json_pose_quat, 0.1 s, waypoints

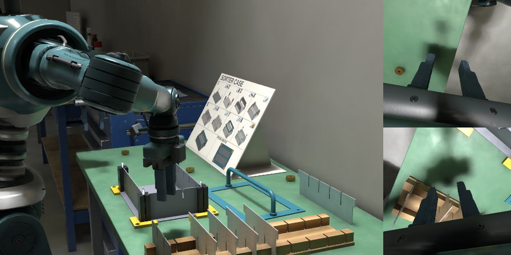R 261 -322 113, 1 0 -100, 81 59 1, 32. L 297 279 146, 0 0 -100, -99 17 0, 40. Base. Camera -230 -1357 529, 46 86 -23, 88 -48 -3
{"right": {"position": [0.261, -0.322, 0.113], "rotation": [0.003, 0.455, 0.891, 0.002], "gripper": 0.032}, "left": {"position": [0.297, 0.279, 0.146], "rotation": [0.002, 0.646, -0.764, -0.001], "gripper": 0.040}, "base": [0.000, 0.000, 0.000]}

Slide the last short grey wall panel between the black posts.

{"right": {"position": [0.246, -0.345, 0.114], "rotation": [0.003, 0.523, 0.852, 0.001]}, "left": {"position": [0.297, 0.279, 0.145], "rotation": [-0.001, 0.647, -0.763, 0.002]}}
